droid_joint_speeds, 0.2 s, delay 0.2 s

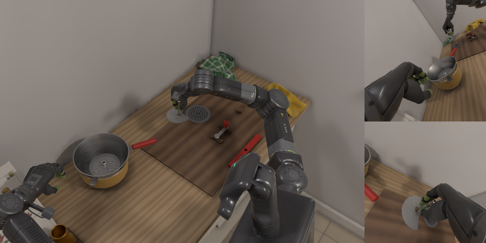R joints 113 63 -69 103 -114 96 -124, 562 -367 200, 5 0 -100, 92 -39 4, 3, tips 16 35 124, 23 53 125, 7 53 125, -10 43 56, -22 41 51. L joints 109 26 -69 38 131 -75 -62, 708 135 215, 13 -45 -89, -25 85 -46, 22, tips 15 -28 124, 21 -65 126, 4 -65 125, -12 -66 122, -28 -68 109. Torso joints 135. Base. Camera 60 468 1125, 35 -60 -72, -86 -51 0

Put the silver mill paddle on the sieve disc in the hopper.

[0.02, -0.55, -0.04, -0.33, -0.06, -0.09, -0.05, 1.00, 0.000, 0.000, 0.000, 0.000, 0.000, 0.000, 0.000, 0.000, 0.000, 0.000, 0.000, 0.000, 0.000, 0.000, 0.000, 0.00, 0.00, 0.00, 0.01, 0.00, 0.00, 0.00, 0.77, 0.000, 0.000, 0.000, 0.000, 0.000, 0.000, 0.000, 0.000, 0.000, 0.000, 0.000, 0.000, 0.000, 0.000, 0.000, 0.000, 0.000, 0.000, 0.00]
